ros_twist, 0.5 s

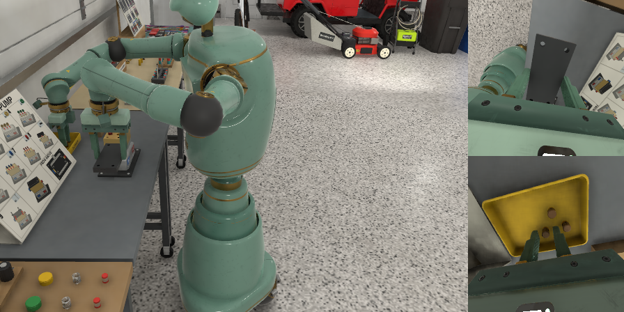R 582 -133 881, 0 0 -100, -22 -98 0, 27. L 398 320 1053, 0 0 -100, 98 -21 0, 58. Base. Camera 331 1276 1567, -24 -84 -49, -97 25 4

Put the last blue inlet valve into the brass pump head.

right_twist: {linear: {x: 0.000, y: 0.002, z: 0.035}, angular: {x: 0.00, y: 0.00, z: 0.00}}
right_gripper: {position: 0.027}
left_twist: {linear: {x: 0.001, y: 0.000, z: -0.002}, angular: {x: 0.00, y: 0.00, z: 0.00}}
left_gripper: {position: 0.033}
cmd_vel: {linear: {x: 0.000, y: 0.000}, angular: {z: 0.000}}
